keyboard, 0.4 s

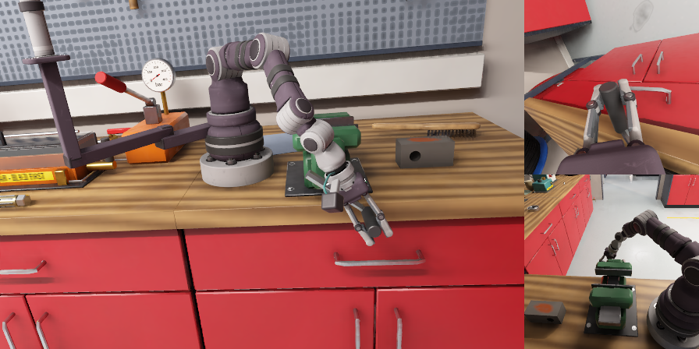R 158 333 566, 47 88 -4, -88 47 8, 20. Camera 1201, -3 36 93, 100 9 0

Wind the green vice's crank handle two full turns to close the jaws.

> a64 f16 w6 x20
